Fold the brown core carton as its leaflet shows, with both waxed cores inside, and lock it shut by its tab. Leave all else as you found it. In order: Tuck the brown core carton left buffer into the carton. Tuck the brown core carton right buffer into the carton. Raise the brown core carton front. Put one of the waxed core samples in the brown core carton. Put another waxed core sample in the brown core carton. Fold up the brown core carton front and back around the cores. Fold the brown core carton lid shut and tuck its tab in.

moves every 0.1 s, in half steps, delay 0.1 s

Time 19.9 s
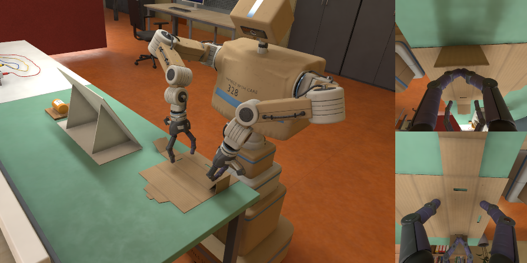C530 R497664489519597483575497566080t500450646i500547647e474577550 L526669457477595523426499433000t500505645i500495646e593581430

hold
hold
L501498504
hold
L499498504
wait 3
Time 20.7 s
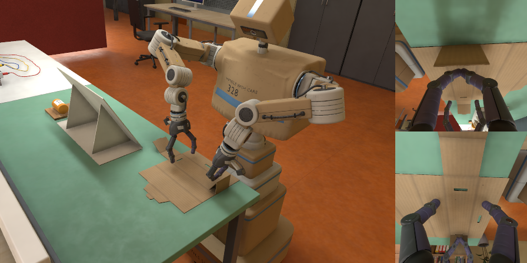C530 R497664489519597483575497566084t500450646i500550647e474577550 L526669457477595523426499433000t500505645i500495646e593581430

R488488521497500499500t500513500i500488500 L501498504497500499500t500481488i500531479
R472476541495500497500 L499496504495500497500t500507500i500502497
R450466559494500494500i500488500e452480577 L497494509494500494500t500538503i500463502
R434460575490500491500t500507500i500488500e446480603 L497492509491498492500t500545502i500449501e472484518
R428464581490500489500t500511500i500488500e448490615 L497494509492498494500e473484520
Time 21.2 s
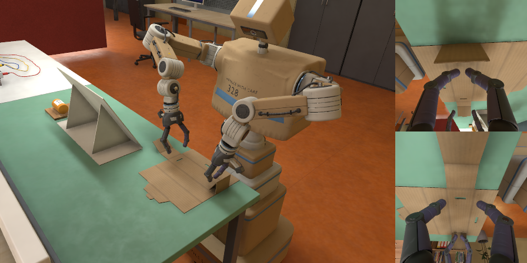C530 R488659499522595478575498566059t500462646i500538647e467574560 L525668457480596520426499433030t500527648i500480648e591580431

R432474580490500489500t500512500i500488500e459502611 L496496508494500494500t500520498i500475498
R436492579489500491500t500513500i500488500 L497500505494500496500
R441506575488498489500t500513500i500488500 L499502504495500497500t500505499
R454528558485498486500t500512500i500488500 L501508504
R470544537482500483500t500505498i500493498 L503516501499500498500
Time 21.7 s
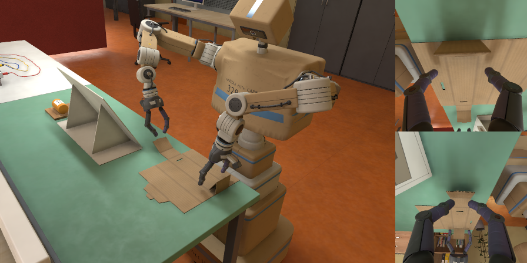C530 R468658521534588465574498567018t500483647i500518647e454579597 L524669459484598514426498433095t500556646i500445647e585577435

R490546514482500483500t500513494i500481492 L502520499
R504542499482500485500t500504498i500495498 L502520499
R510532492485502488500t500511497i500486495 L504516499
R514518491489502491500t500515493i500479489 L504514501
R508508493t500499501i500500501 L504514501498500501500
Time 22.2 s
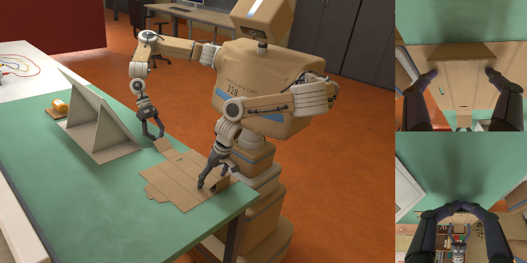C530 R468668521545576453574498567000t500494643i500505642e452591604 L524673459485598515426499433096t500557646i500444646e584580435

Rt500493503i500508504 L504514501
Rt500494503
hold
Ri500502501
hold
R504496499
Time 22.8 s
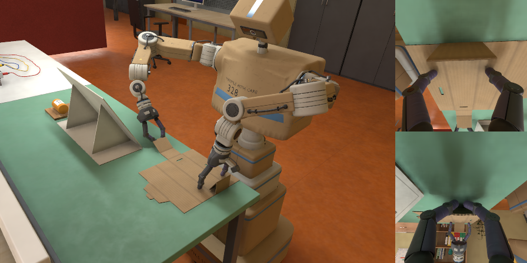C530 R468669521545576453574498567009t500487646i500512646e452591604 L524673459486598515426499433096t500557646i500444646e584580435

R505496496
hold
Li500500502
hold
hold
R509498490491498492500
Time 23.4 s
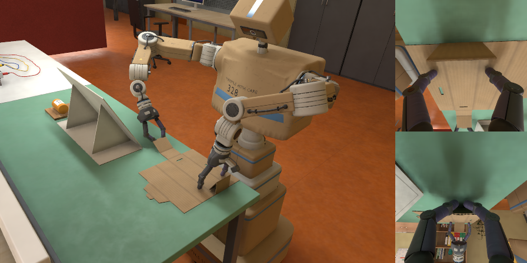C530 R469669520545576453574498567009t500487646i500512646e452591603 L524673459486598515426499433096t500556646i500444646e583580435

R517498482485498488500 Lt500501500i500501501
R519496481491500492500
R518490479
R522476478
R525464479503500503500e501472478
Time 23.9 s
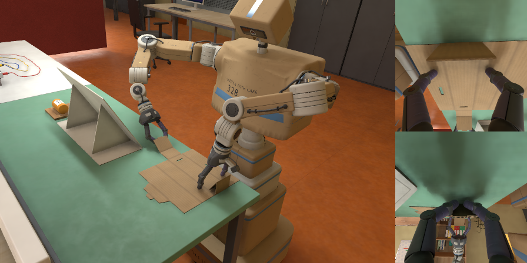C530 R472668516550570448574497568009t500487646i500512646e451594603 L524673459486598515426499433096t500557646i500444647e583580435

R528456476509500508500e502464468
R530450469512500511500e504456456
R533452461515500512500 Lt500500501
R540456455517500513500
R545466451518500515500t500499500
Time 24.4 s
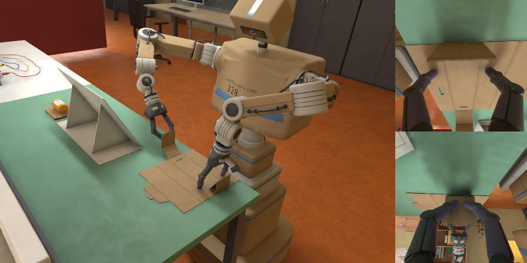C530 R479657509544577454574497567008t500488646i500512646e453584593 L524672459486598515426499433097t500557646i500444647e583580435

R547474446516498516500 Li500501501
R550482441513498513500
R550494441509500508500
R549512446
R546528449
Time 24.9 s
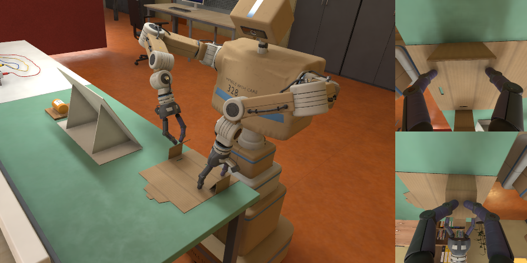C530 R492652494535587465574497567009t500487646i500512646e461575570 L524672459485598515426499433096t500557646i500444647e583579435

R540536455496500499500t500499501
R530536465494500496500
R524528477e506522479
R516516490497502499500e504512488
R509506497e501508496
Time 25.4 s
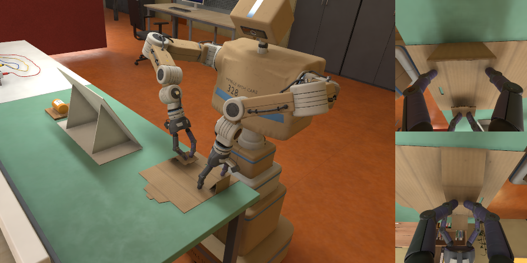C530 R501661483537586464574497567009t500486647i500512646e466582557 L524672459485598515426499433096t500557646i500444647e584579435

Re501502497
Rt500501499 Lt500499499
R501498502
Li500502501
hold
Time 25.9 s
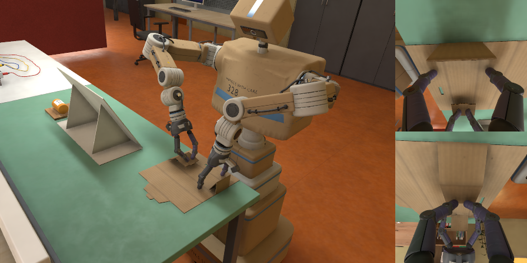C530 R502662483536586463574497567009t500487646i500512646e466582557 L524673459486598515426499433097t500557645i500443646e583580435

R501498504 Lt500499501
R499500504
hold
Lt500499501
Rt500500501 Li500502502
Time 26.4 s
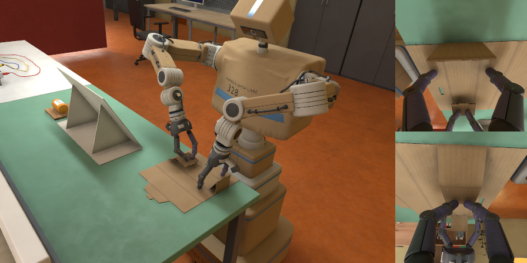C530 R502662483536586463574497567008t500487646i500512646e466583557 L524673459486598515426499433097t500557646i500444646e583580435

hold
R504500499t500504500i500495500
R506504494497498499500t500505500
R509510490495498497500t500506500i500495500 Lt500499501
R511514490t500505500i500495500
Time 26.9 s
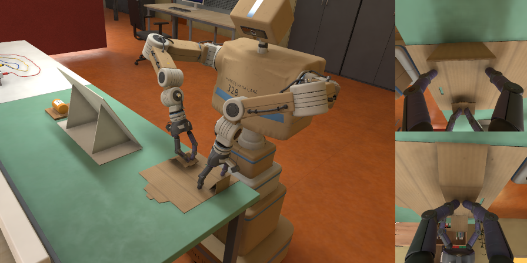C530 R503662482537585463574497567002t500490646i500509647e466583557 L524672459486598515426499433097t500557646i500444647e583579435

R510514492497500499500t500505497i500491496
R505516496t500516492i500476487
R499514503t500525485i500464476
R496512508t500526484i500463474 Li500503501
R493506511
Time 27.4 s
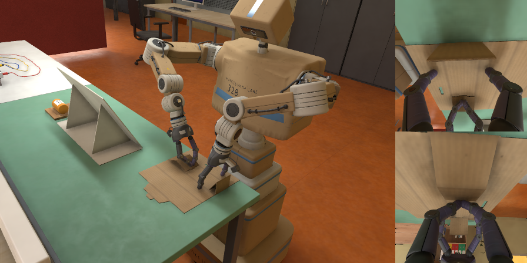C530 R504667481538584461574498568000t500495645i500505646e466587556 L524672459485598515426499433096t500557647i500444647e583579435

R487506519 Lt500499500
R481506525504502501500 Lt500498500
R474508530508502504500
R470508535511500507500 Lt500498500i500502501
R470510537512500511500
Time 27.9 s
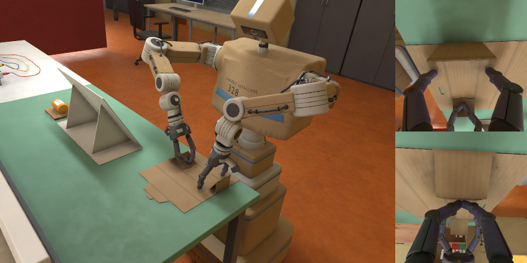C530 R501666484537584462574498568000t500496645i500505646e464586559 L524672459485598515426499433096t500557646i500444647e583580435

R470510537514502510500 Lt500498500
R472512537513502508500
R475512534511500509500
R480512528511500509500 Li500503501
R487506519
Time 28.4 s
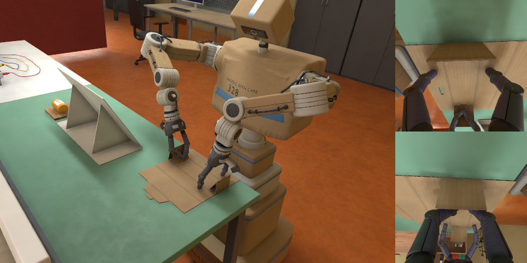C530 R494667492531590469574498567000t500496645i500505646e464582561 L524673459486598515426499433097t500557646i500443646e583580435

R494502513
R495500510t500522487i500466477
Rt500524485i500463474
R496498508 L504508501i500504501
R499496504 L504498501
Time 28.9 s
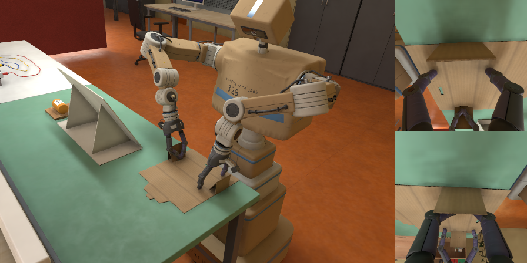C530 R493668493530591471574498567000t500496645i500505646e463582562 L524673459485598515426499433097t500557646i500444646e583579435

R504490501503500503500 L504486499
R514480491506500504500 L502472499
R515480489506500504500t500522486i500466477 L502472499t500501500i500499500
Rt500524485i500463474 L503484501i500498499
Li500497499
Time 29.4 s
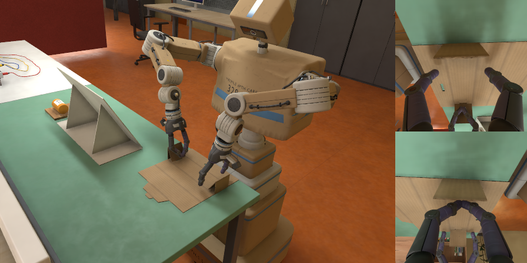C530 R495665492527593474574497567000t500496645i500505646e466579558 L524668458485598514426499433094t500556646i500446647e585577435

R501498502
Li500499500
R503494501t500520487i500468478 L501496502503500501500
R504490499501502502500t500502496i500489492 L503492501506500506500
R504474499503502503500t500482501i500516500 L503478501507502508500
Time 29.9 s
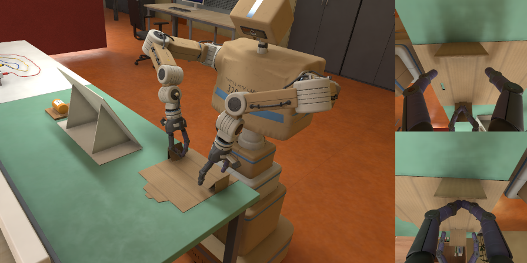C530 R495664491527593474574497567000t500495645i500505646e466579558 L524668458484598516426499433096t500556646i500444646e585577435

R504452499506502504500t500477501i500527501e522462490 L503458501506502506500
R503440503509510501500t500478502 L499446503501510502500
R505442509510522492500t500487500 L493446504493524498500
R506458517508538480500t500494500 L483460506489542499500
R506480525509552472500 L473480507487560500500
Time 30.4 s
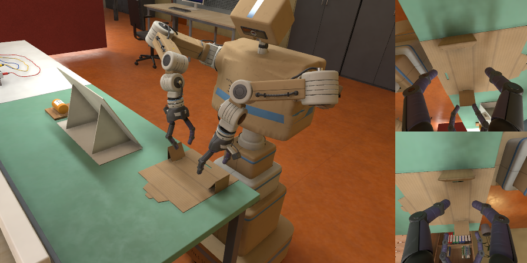C530 R496651492526594477582491556045t500469646i500530646e470571558 L523656459484597518417496444096t500556646i500444647e588571436

R508492529511560465500 L469492508487570500500e441478551
R510494528511564463500 L469496508487572500500
R512494530511566463500 L470498510485572501500
R512496530509564463500 L470498510486572503500
R512496530509564463500 L472498510486572503500
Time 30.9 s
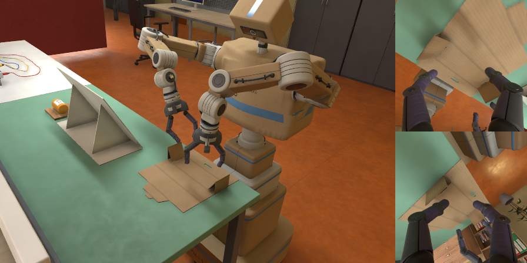C530 R497650501539586466591458500047t500468646i500532646e459579571 L514655462495599513401494508096t500556646i500444647e575565449

R511494528511566463500e478532560 L472498511484572503500
R513496525511562463500e480532559 L474502511486570503500
R512500523506556462500 L473506509488564502500e462516544
R510508516499544465500 L469522508490550501500e460538532
R508516504490526470500 L466542507492530503500e458558525
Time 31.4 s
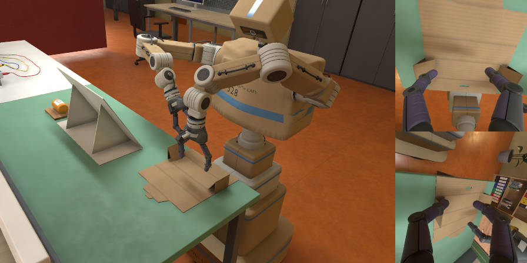C530 R500651509543574448556433451047t500468646i500532646e452589588 L506657465499600503426497567096t500556646i500444647e564565463

R506522494485512475500 L472552505496514501500e463566517
R503520491486504484500 L485552501e473558509
R501516491489502491500 L494544500e482546504
R502508493492500496500 L501530502e490532501
R501504497 L503516503e494524500
